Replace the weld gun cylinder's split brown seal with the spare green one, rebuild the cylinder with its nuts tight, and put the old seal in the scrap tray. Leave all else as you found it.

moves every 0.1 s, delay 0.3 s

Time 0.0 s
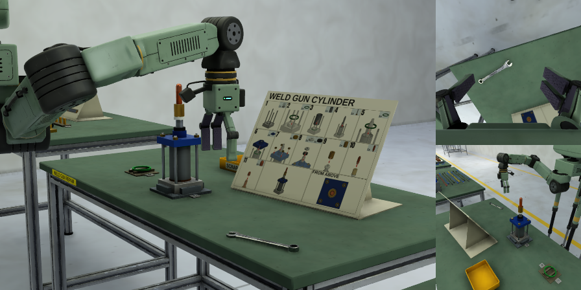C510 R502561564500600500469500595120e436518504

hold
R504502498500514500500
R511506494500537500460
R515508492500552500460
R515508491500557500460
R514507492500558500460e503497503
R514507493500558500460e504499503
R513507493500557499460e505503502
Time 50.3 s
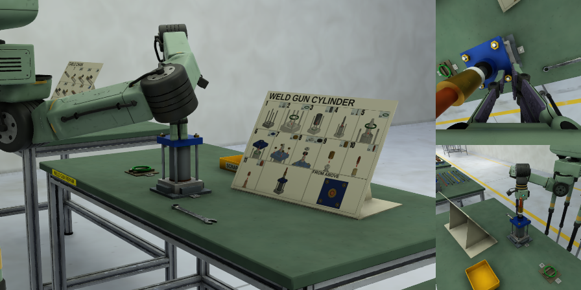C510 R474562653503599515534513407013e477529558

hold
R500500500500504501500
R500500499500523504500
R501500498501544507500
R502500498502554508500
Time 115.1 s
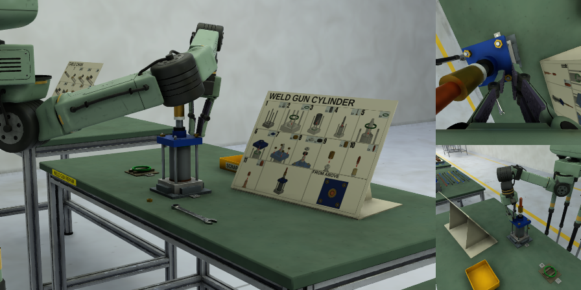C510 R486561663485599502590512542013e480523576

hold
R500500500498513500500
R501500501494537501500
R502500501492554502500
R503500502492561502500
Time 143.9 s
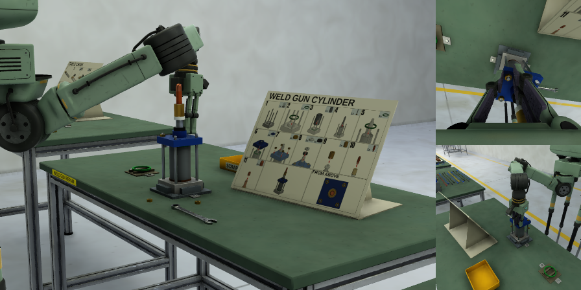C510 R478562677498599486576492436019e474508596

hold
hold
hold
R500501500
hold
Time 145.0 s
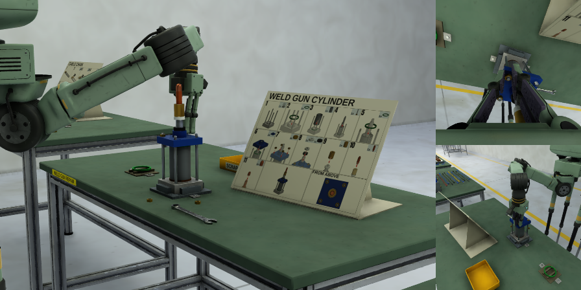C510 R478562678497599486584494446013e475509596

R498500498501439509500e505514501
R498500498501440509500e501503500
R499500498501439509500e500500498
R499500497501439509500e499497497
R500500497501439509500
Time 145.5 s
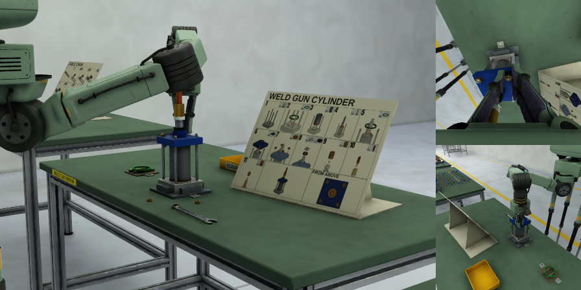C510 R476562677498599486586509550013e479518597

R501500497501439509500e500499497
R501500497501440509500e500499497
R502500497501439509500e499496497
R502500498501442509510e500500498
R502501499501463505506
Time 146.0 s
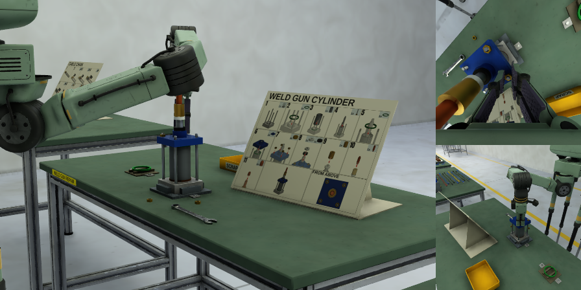C510 R476562676497599486491514599013e479518596

hold
hold
R499501500499504500500
R499501501499524497500
R498501502499547493500
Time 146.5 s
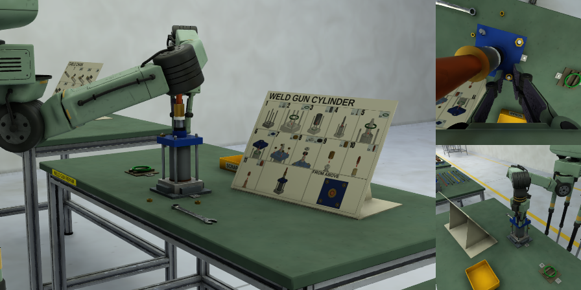C510 R477562675498599486424507564019e479518595

R499501502498560491500
R500501503498561492500
R500501503499561491500
R501501503499561491500e496491501
R502501502498562491500e497494502
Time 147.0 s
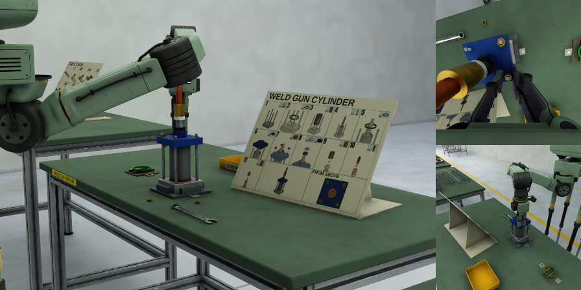C510 R476562676498599486470513595019e477514595

R502501502498562491500e500500503
R502501502499561491500e499498501
R503501501499561491500e500501500
R505500499498562491500e501502500
R506500497497562491500e501501500
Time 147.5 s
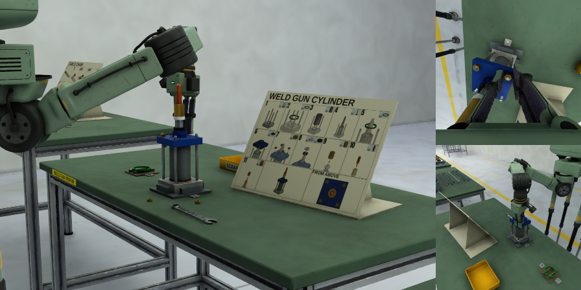C510 R476562677497599485573512567019e475509596

R504500499498562490500e500499499
R503500500499557491491e500500499
R501500499499536494500
hold
R500500499500502500500
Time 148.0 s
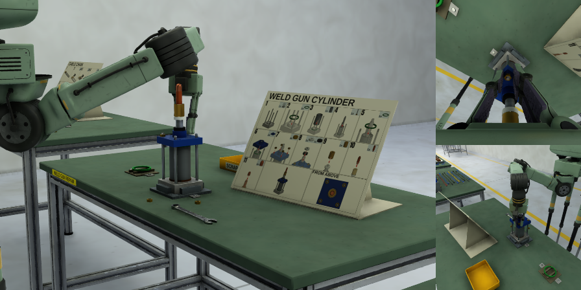C510 R478562677497599485593497463019e475509596

R500500500500496501500
R499500501500475504500
R498500501501453507497
R497500501502442509497
R497500500502439509497
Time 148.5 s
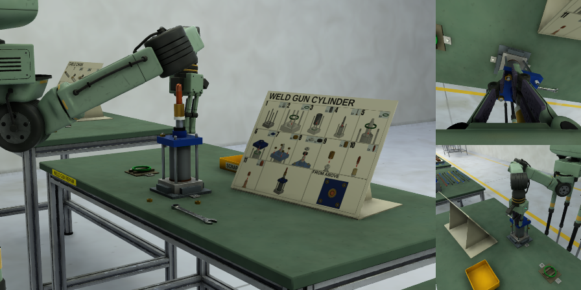C510 R478562677497599486577493437013e475509596

R497500499502439509506
R498500499501438509500e502506500
R498500498501438509500
R499500498501439509500e499497498
R499500497501440509500
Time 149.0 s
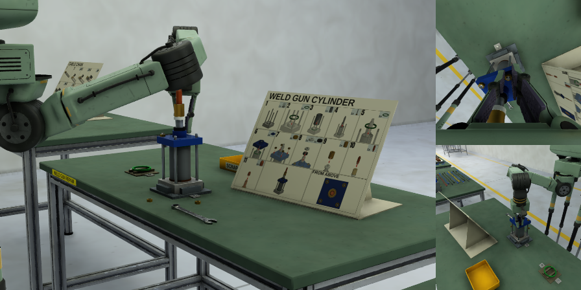C510 R477562678498599486595507530013e478517597

R500500497501439509500e500499497
R501500497501439509500e500499497
R501500497501439509500e499497497
R502500497501439509500e500499497
R502500498501444509500e500500498
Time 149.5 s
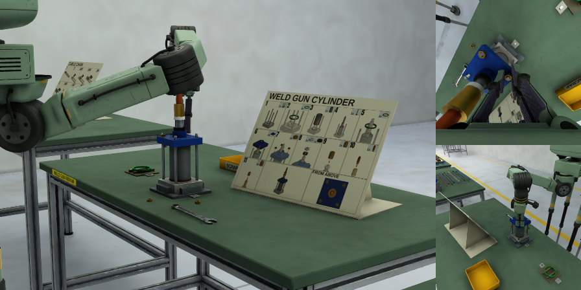C510 R476562676498599486513515598013e479518596

R502500498501463506500
R501501499500485502500
hold
hold
R501501500500501500510
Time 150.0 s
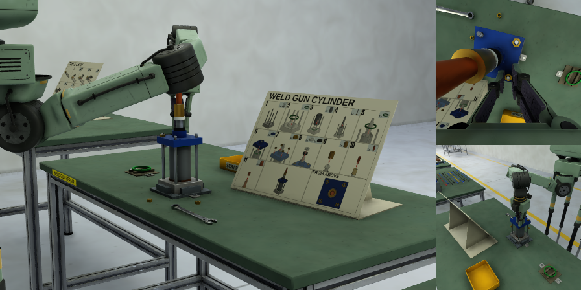C510 R476562675497599486425507566013e479518595

R501501500500500500506
hold
R499500500
R499500500500505499500
R499500501499525496500
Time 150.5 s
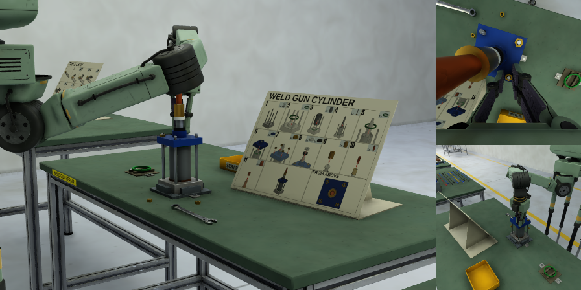C510 R477562675497599486424507564018e479518595

R498500502499547493500e493481500
R499500503498558491500
R500501503499561491500
R500501503499561491500e494487501
R501501502499560491500e497494501
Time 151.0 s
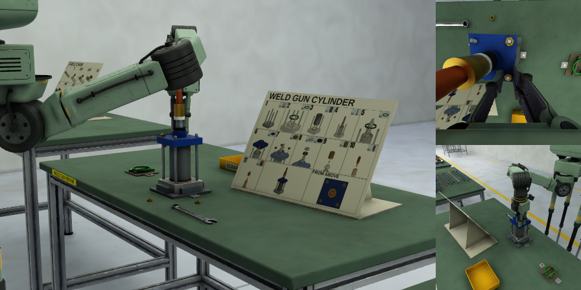C510 R476562676498599485450511586019e478515595

R502501503499562491500e501502503
R502501503499561491500e500500502
R502500502499560492500e500501502
R503500501498560491500e499498501
R505500499498561491500e500500500
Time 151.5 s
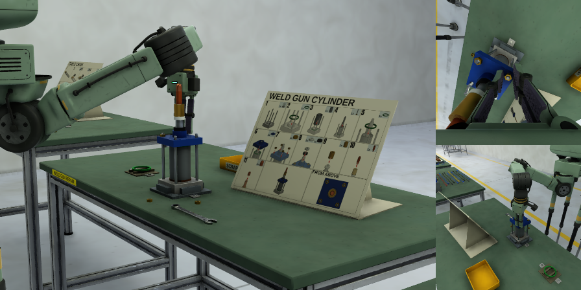C510 R476562677498599485557513581019e475509596

R505500498498562491500e499498499
R503500499499560491500e501503499
R503500499499557491491
R502500499499536494500
R500499500499513498500
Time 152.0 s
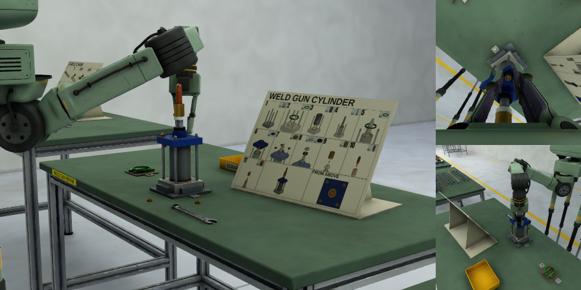C510 R477562677497599485599501484019e475509596

R500500500
R500500500500496501500
R499500501501475504497
R498500501501453507497
R497500501502441508497
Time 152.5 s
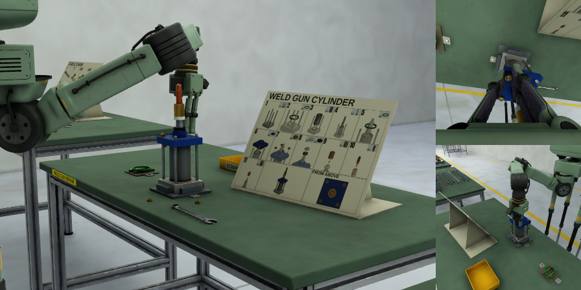C510 R478562677497599485576492436013e474507596

R497500500502440509497
R497500499501438509497
R498500499501439509506e504511501
R498500498501439509500e502505499
R499500498501439510500e502504498
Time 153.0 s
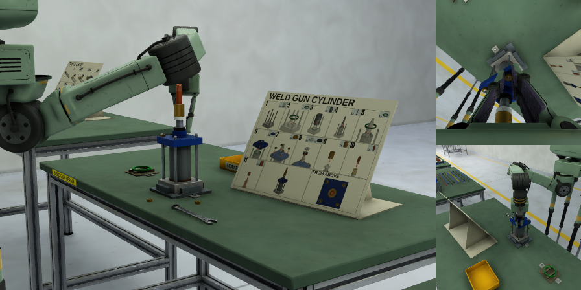C510 R477562678498599486600504509013e477514597

R499500497501440509500e501501498
R500500497501440509500e500500497
R501500497501439509500e499497497
R501500497501440509500
R502500497501439509500e500499497
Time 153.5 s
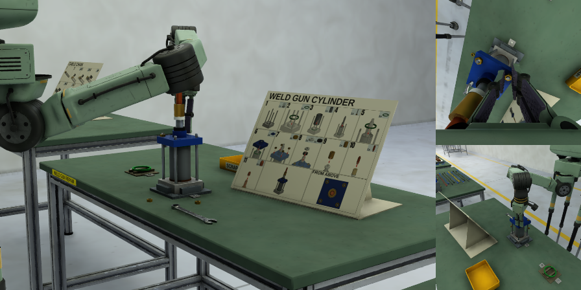C510 R476562677498599486535514592013e479518597

R502500498501443509510
R502500499500464505506e501503499
R501500499500485502500
hold
R499500500500504499500
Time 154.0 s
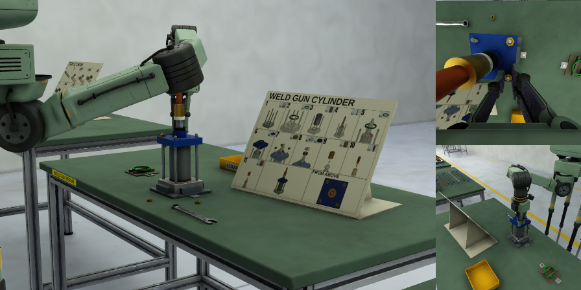C510 R476561675497599486433509574015e479519595

R499501502499525496500
R499500502499548493500
R499500502499558492500e492480498
R499500503499560491500
R500500503499561491500
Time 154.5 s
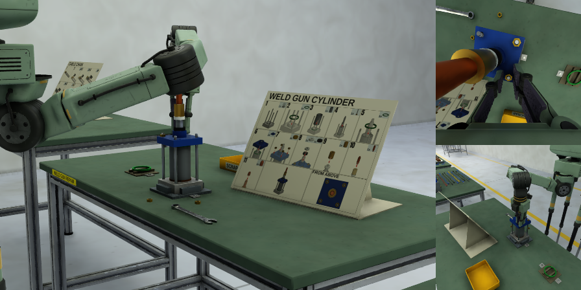C510 R476562675498599485434510574019e479518595

R500501503499561491500e496491502
R501501503499561491500e498495502
R502500503499561491500e500500503
R502500502499561491500e500500502
R503500501499561491500e501503501
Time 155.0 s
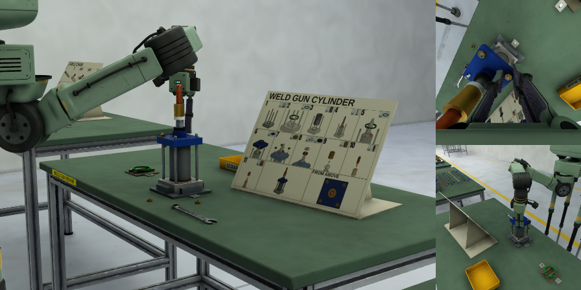C510 R476562677498599485537515592019e475509596

R503500501499561491500e499499501
R503500500499560491500e500500500
R503500499499560491500e499497500
R503500499499558492500e501502499
R502500499499538495500
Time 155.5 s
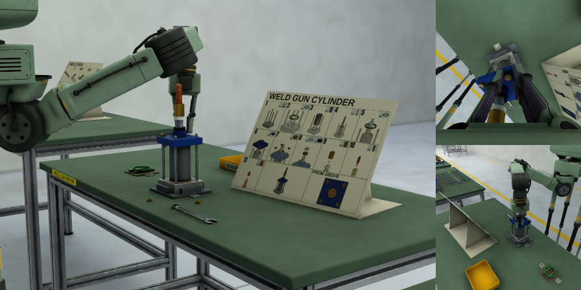C510 R477562678498599486600503506019e475509597

hold
R500500500
R500500500500500500500
hold
R500500500500500500491
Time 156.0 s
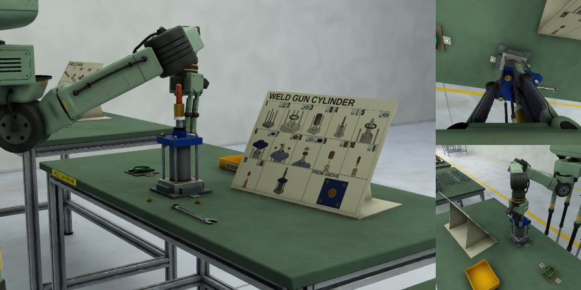C510 R478562677497599486576493436019e475509596

hold
hold
hold
R500500500500496500500
R499500500500475503496
R498500501501453507505
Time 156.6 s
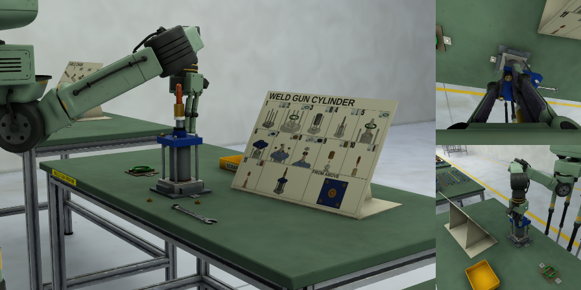C510 R478562677497599486576493436014e475509596

R497500501501441509500
R497500500502440509500
R497500499502440509500
R498500498501440509500e503506500
R498500498500440509500
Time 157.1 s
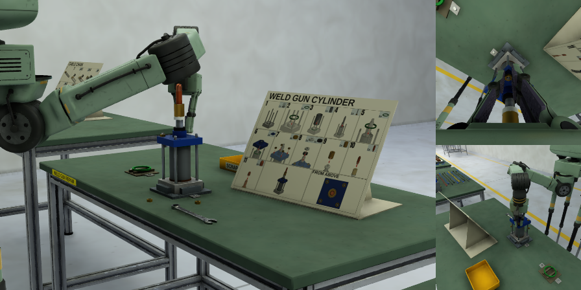C510 R477562678498599485599500487013e477514597

R499500497501439509500e500499498
R499500497501439510500e500500498
R500500497501439509500e499497497
R501500497501438509500e500500498
R501500497501440509500e500499497
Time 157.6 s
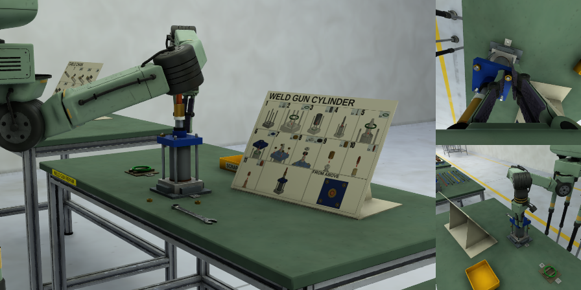C510 R476562677498599486555513582013e479518597

R502500497501439509500e500500498
R502500498501444508510e500500498
R502500499501465505506
R501500500500485502500
hold
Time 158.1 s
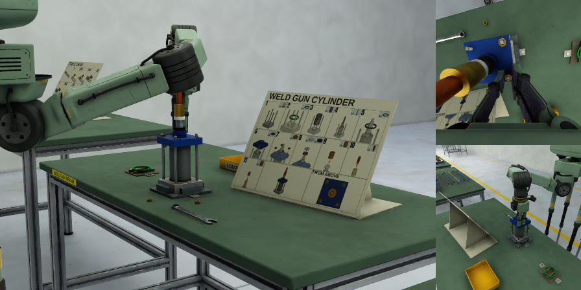C510 R476561675497599486448511585013e479518595

R499500500500504499500
R499500501499525496500e496489498
R499501502499547493500
R499500503499558492500
R499500502499561491500
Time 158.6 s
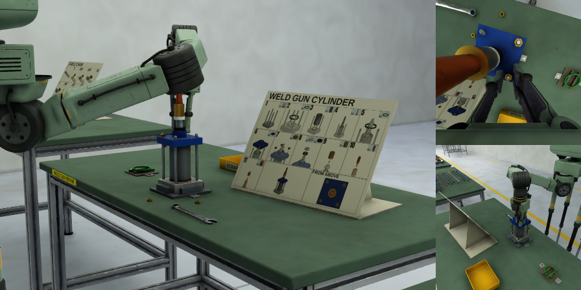C510 R476561675498599486425508566019e479518595

R500500503499560491500
R500500503499561491500e496492502
R501500503499561491500e500500503
R502501502499561491500e500501502
R502501502499562491500e501503502
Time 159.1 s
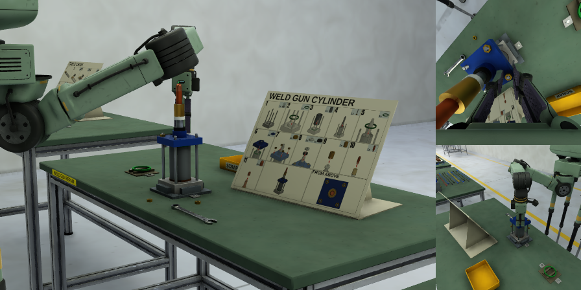C510 R476562676498599485515515598019e475509595

R503500502499561491500e500500501
R503500501499560492500e501501501
R503500500499561492500e499498500
R503500499498561491500e500500500
R503500499498557491491e499498499
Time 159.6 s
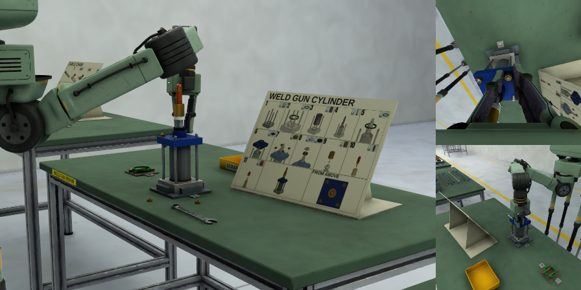C510 R477562678498599485596506528019e475509597

R502500499499537494500
hold
hold
R500500500500496501500
R499500501501475504500
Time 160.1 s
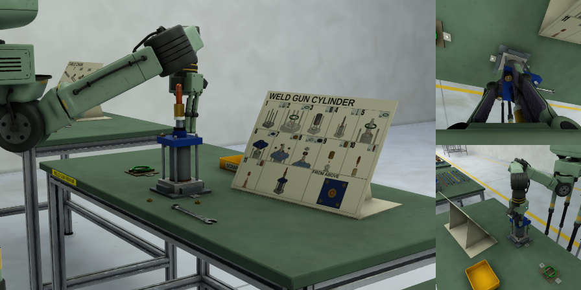C510 R478562677497599485578493437014e475508596

R498500501501453507497
R497500501501442508497
R497500500502439509497
R497500499502439509506
R498500499501439509500e504510500
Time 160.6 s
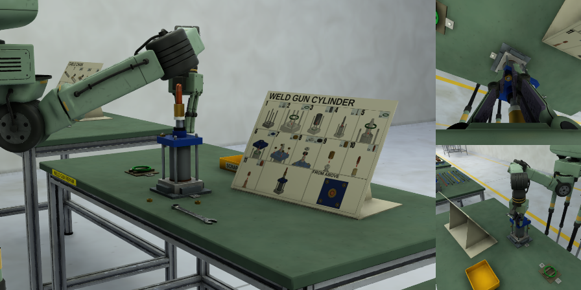C510 R478562678497599485594498465013e476511597

R498500498501439509500e502505500
R499500498501439509500e501503499
R499500497501439510500e500500498
R500500497501439509500e500499497
R501500497501438509500e499497497
